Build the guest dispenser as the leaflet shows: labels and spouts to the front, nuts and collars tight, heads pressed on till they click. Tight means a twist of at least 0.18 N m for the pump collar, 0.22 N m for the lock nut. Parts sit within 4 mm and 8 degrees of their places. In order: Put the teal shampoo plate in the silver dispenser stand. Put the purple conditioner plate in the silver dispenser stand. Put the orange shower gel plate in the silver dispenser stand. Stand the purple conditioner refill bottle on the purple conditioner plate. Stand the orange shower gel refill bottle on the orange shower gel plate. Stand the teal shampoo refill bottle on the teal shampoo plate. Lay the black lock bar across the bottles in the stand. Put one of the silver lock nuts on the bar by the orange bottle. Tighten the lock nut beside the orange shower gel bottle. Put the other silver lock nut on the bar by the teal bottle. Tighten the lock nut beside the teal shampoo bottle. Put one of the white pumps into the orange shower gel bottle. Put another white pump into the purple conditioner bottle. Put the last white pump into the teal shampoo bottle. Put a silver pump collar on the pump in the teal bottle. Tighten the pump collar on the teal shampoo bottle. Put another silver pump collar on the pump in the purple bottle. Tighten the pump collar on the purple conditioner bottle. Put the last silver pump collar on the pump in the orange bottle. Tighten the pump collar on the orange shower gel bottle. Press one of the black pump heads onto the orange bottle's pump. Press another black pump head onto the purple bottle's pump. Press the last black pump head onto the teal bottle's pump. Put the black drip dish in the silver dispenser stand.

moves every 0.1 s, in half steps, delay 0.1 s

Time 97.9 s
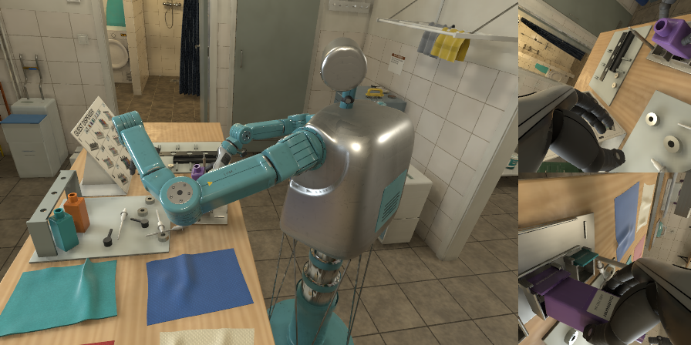C530 R458657501422562507508521402041t515519624i521574625m504575625e551620560 L406635472471596502500502400036t515479625i524427626m507427626e462611399

L422530453498494522500t500501500i500499500m500500499
L422528450498494522500t500506500i500494500m500494500
L420528449498496522500t500501500i500499500m500499500
L428528452499496520500t500506500i500494500m500494500
L441526458499496517500t500501500i500499500m500499500
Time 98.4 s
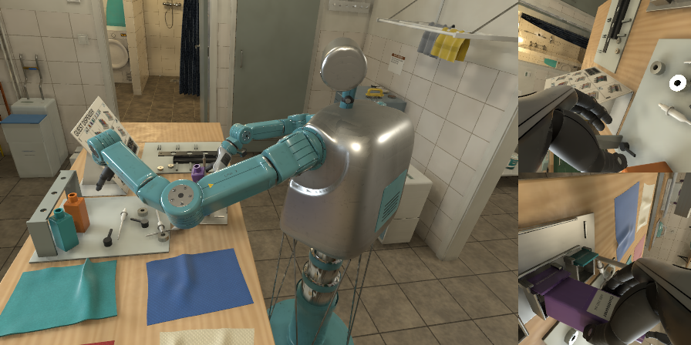C530 R458658501422562507508521402041t515519624i521574625m504575625e551620560 L385642459454589499504501400046t515483625i524422626m507423626e463613398

L459520468498496514500t500507500i500494500m500494500
L474512481498498509500t500506500i500494500m500494500
L486504491499498504500
hold
L500500500
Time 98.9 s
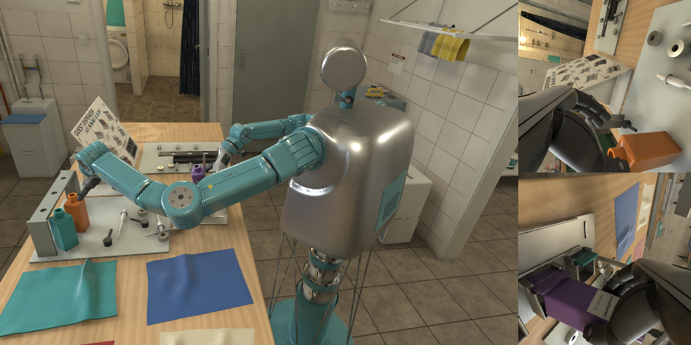C530 R458658501422562507508521402041t515519624i521574625m504575625e551620560 L376646453446584497507501400060t515491625i524415626m507415625e463614399

hold
hold
R499496502499498502500
R500494503495498503500
R501490508489498507500
R501488511485498511500
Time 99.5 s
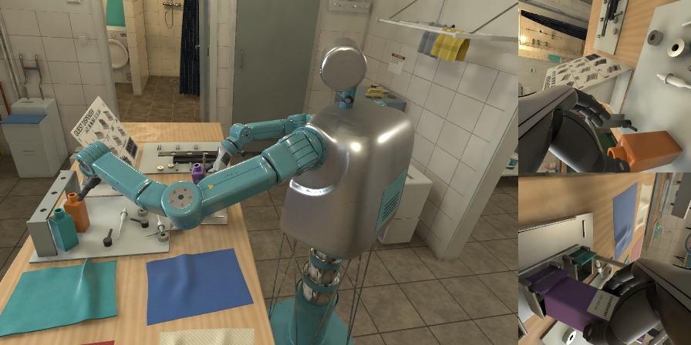C530 R458657501421561504509518402041t515519624i521574625m504575625e551621560 L376646453446584497507501400061t515491625i524414626m507415625e463614399

R503494513484498513500
R504500511484496510500
R504502511484496510500
R504504511485498511500
R504506508488498508500
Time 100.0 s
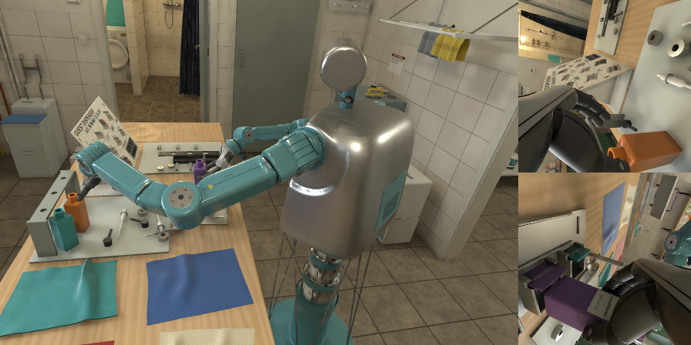C530 R458655504415553494510505401041t515519624i521574625m504575625e557627563 L376646453446584497507501400061t515491625i524414626m507415625e463614399

R501504506491498505500
R500502503495498503500
hold
hold
hold
R501502498500502500500
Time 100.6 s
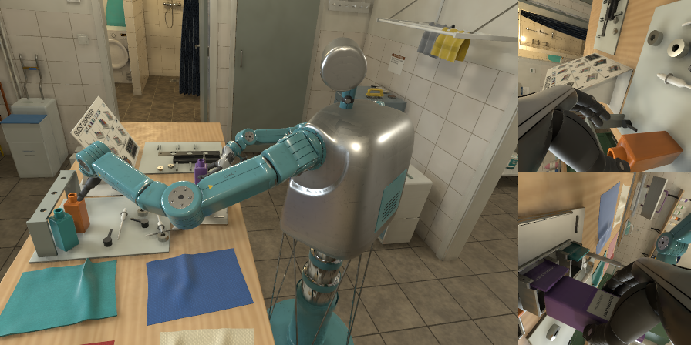C530 R458656505413549490511499401041t515519624i521574625m504575625e560631563 L376646453446584497507501400061t515491625i524414626m507415625e463614399

R503506500
R503508500500502503500
R503510500
R501512498500500500500
R500510500
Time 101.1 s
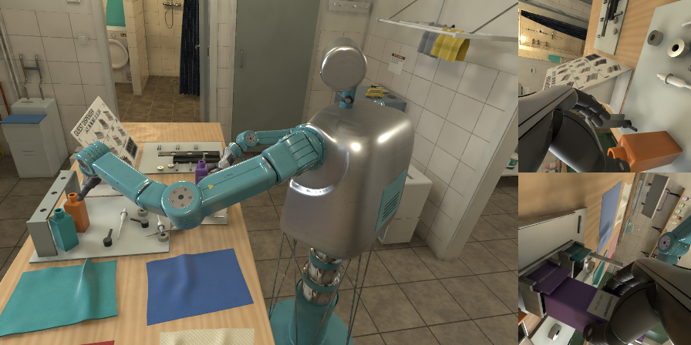C530 R459657505413548491510500400041t515519624i521574625m504575625e561632563 L376646453446584497507501400061t515491625i524414626m507415625e463614399

R498506499
hold
R500500500
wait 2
R500504500
R500510500
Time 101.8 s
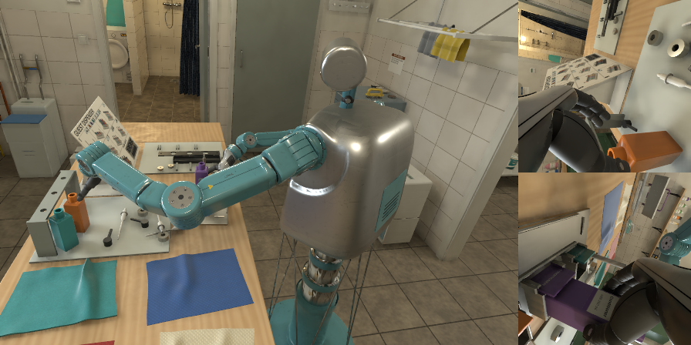C530 R459659505413549491510499401041t515519624i521574625m504575625e561633562 L376646453446584497507501400061t515491625i524414626m507415625e463614399

R500514500
R500514500
R498516499
R498518499t500519496i500488498
R498516499
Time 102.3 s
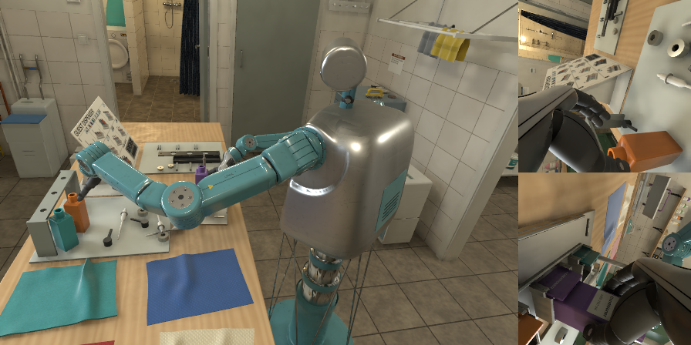C530 R459662505413548491510499401041t515519624i521574625m504575625e561635561 L376646453446584497507500400061t515491625i524414626m507415625e463614399

R498512499e498500499
R498506499
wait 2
R500502500t500514497i500491498m500495499
Rt500505500i500497500m500498500
Rt500499500i500501500m500501500
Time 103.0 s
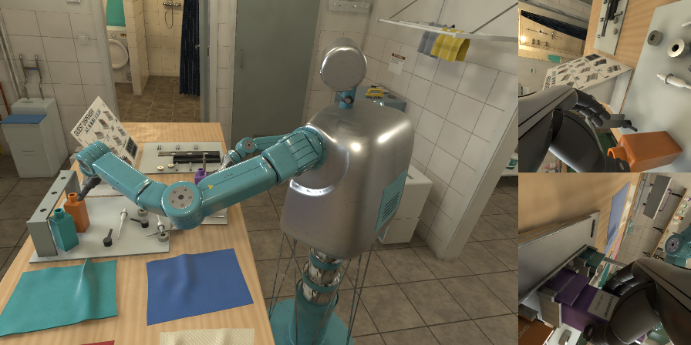C530 R458665504413548491510499401041t515519624i521574625m504575625e561635560 L376646453446584497507501400061t515491625i524414626m507415625e463614399

Rt500499500m500501500
Rt500499500i500502500m500502500
Rt500498500i500502500m500503500
Rt500495500i500506500m500506500
Rt500489500i500511500m500510500
Ri500510500m500509500
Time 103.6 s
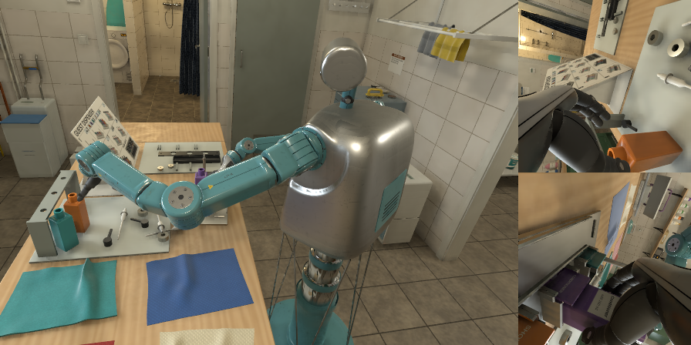C530 R458665504413549491510499401051t515514624i521580625m504580626e561635560 L376646453446584497507500400061t515491625i524414626m507415625e463614399

hold
hold
hold
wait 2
R509494502
R523486504
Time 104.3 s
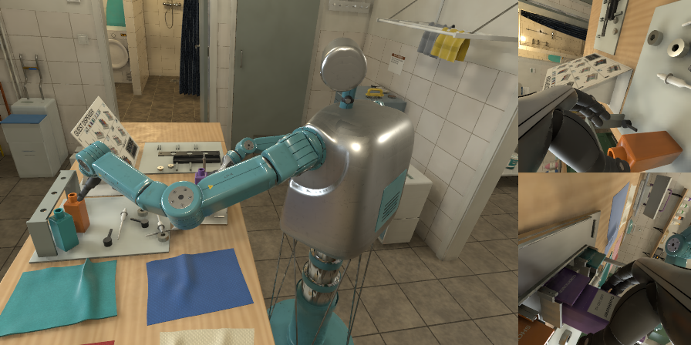C530 R458665504413549491510499401068t515505624i521588625m504588626e561635560 L376646453446584497507501400061t515491625i524414626m507415625e463614399

R537480505
R550474505
R556470508
R556466511
R556462521
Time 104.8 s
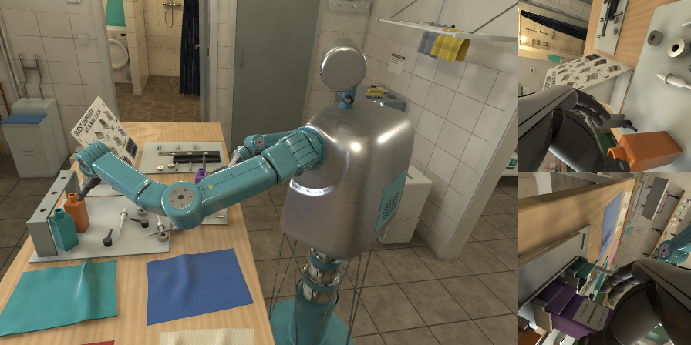C530 R469660506413548491510500400068t515505624i521588625m504588626e568634569 L376646453446584497507501400061t515491625i524414626m507415625e463614399

R555456533
R557450550
R556446560
R551450558
R543456549
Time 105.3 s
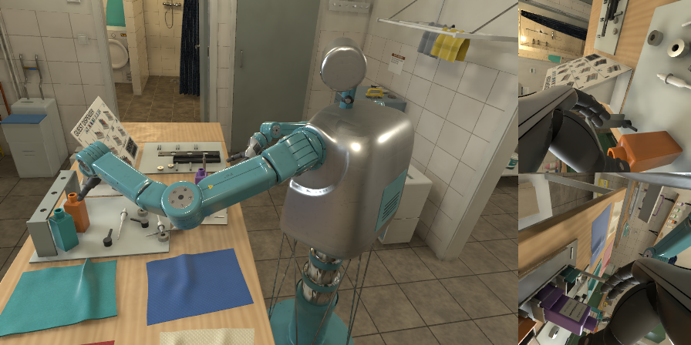C530 R484648516413549491510500400068t515505624i521588625m504588626e582628581 L376646453446584497507501400061t515491625i524414626m507415625e463614399

R531470534
R519480521e523482516
R508490512
hold
R500500500
